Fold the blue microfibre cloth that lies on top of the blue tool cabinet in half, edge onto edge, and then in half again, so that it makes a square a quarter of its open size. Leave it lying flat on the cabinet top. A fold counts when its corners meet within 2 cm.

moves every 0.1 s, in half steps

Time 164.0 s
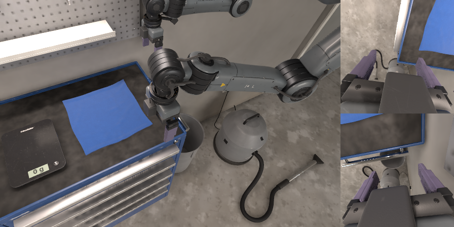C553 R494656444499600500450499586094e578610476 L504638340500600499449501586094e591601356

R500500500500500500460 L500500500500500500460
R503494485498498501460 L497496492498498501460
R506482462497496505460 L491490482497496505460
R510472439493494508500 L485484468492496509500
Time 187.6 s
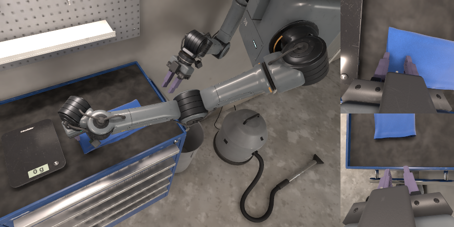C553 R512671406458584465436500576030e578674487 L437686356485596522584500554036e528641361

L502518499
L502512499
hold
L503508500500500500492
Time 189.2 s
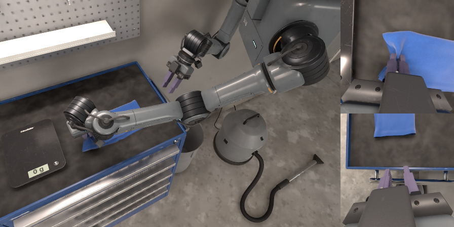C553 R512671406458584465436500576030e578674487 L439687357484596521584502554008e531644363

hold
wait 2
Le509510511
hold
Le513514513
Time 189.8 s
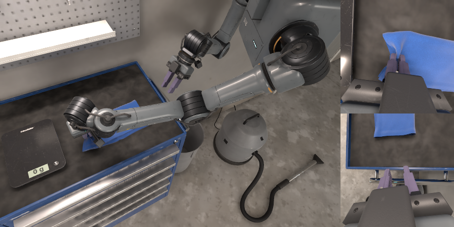C553 R512671406458584465436499576030e578674487 L440687357484596522584501554008e532645364

hold
L505510503e510514510
Le510512510
hold
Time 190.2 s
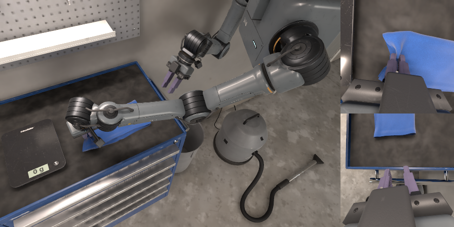C553 R512671406458584465436500576030e578674487 L440687357484596522584501554008e534647367

hold
L519482511498500501500
L530454519497500505500e526530520
L537442524496500508500
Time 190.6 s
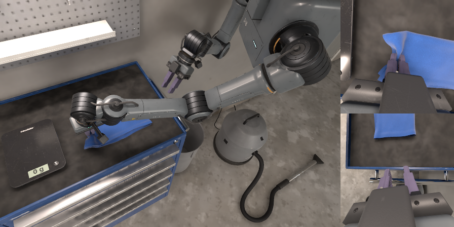C553 R512671406458584465435500576030e578675487 L443682359482596520584504555008e537651369

L539442527496500508500
L545448528493500508500
L550456532493500508500
L556468535495500507500
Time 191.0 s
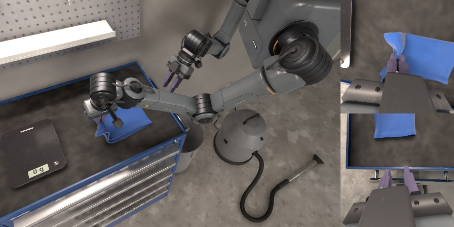C553 R512671406458584465435500576030e578675487 L453671365475596516583512554008e545658372

L558478535495502507500
L557488534496502508500
L554498534496500508500
L552510533495500507500
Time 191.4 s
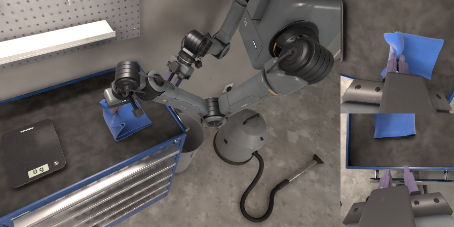C553 R512671406458584465435500576030e578675487 L465668373469594512582520554008e556665374

L546516530495500507500
L529512518
hold
hold
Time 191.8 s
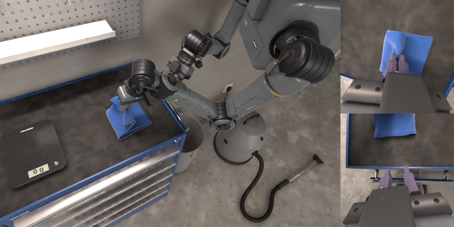C553 R512671406458584465436500576030e578675487 L472670377466594510581523553007e564669374

hold
hold
hold
hold
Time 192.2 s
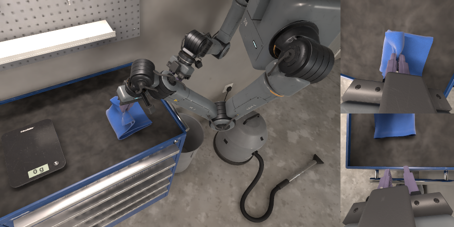C553 R512671406458584465436500576030e578675487 L472670377467594510581523553007e564669374

L501500502498500501500
L515510509497500505500
L526524517493500511500
L532534521493502511500
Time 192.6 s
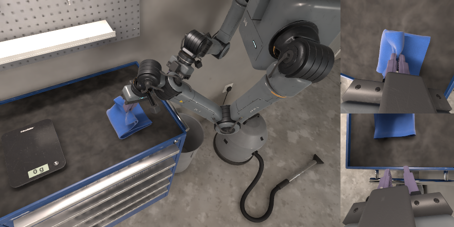C553 R512671406458584465435500576030e578675487 L476674380462592507580529552007e570671371

L529538518495502509500
L522538515496500508500
L517538512495500507516
L511524507497500505500
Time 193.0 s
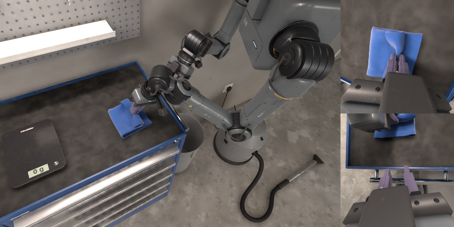C553 R512671406458584465435500576030e578675487 L480682383457590503578536551007e581674365

hold
hold
hold
hold
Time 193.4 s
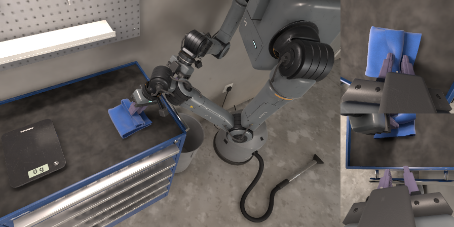C553 R512671406458584465436500576030e578675487 L481682383456590504578536551023e582674365

hold
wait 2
L500500500500500500513
L507500505
L514500512502500499500
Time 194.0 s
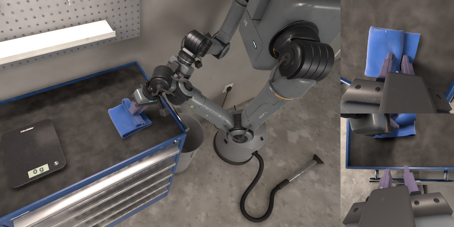C553 R512671406458584465436500576030e578675487 L482682384456590504578536551023e582675364

L518496514
L517486512
L513470507498500501500
L505454503498500504500
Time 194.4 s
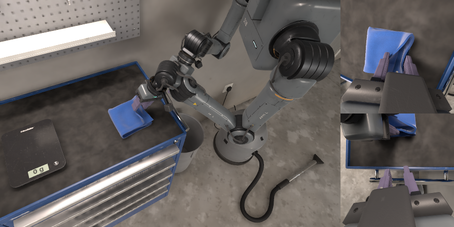C553 R512671406458584465436500576030e578675487 L485677386456590504578537551036e583675363

L494442487493500508500
L484434470491500512500
L470436452491500515500
L459442441491500515500
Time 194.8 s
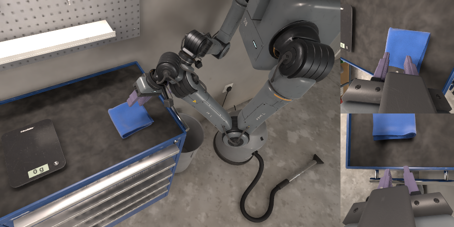C553 R512671406458584465436500576030e578675487 L480663378447585498574547548036e577673360

L454452435491500515500
L452466436491500512500
L461480447493500508500
L474486464497500505500
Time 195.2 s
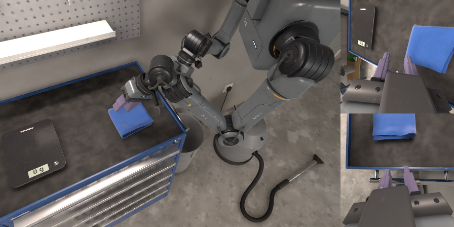C553 R512671406458584465436500576030e578675487 L471656365441580494570555545036e570671359

L488494484
L496498495
hold
hold
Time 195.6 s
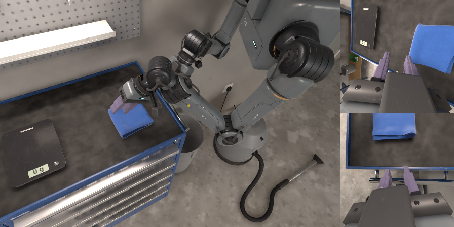C553 R512671406458584465436500576030e578675487 L470656364440580494570555545036e569671359

R463500488500506500479
R423502477500512500500
R404500469498514501500
R401502468498516501500
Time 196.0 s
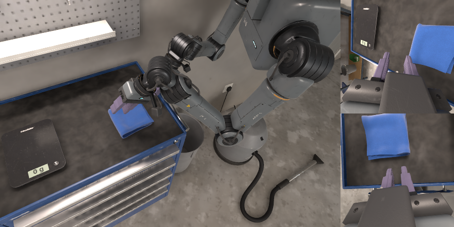C553 R495671401455584469443500582013e570672480 L470656364440580494570556545036e569671359

R409508475500516500500
R421514481498514501500
R446528484500508503500
R473540488
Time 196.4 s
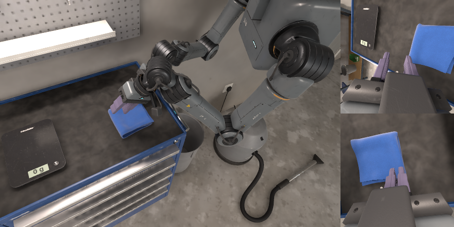C553 R481676396452584473449499586008e560668474 L469656364440580494570556545036e569671359

R491542495
R497538500
R500524500
hold
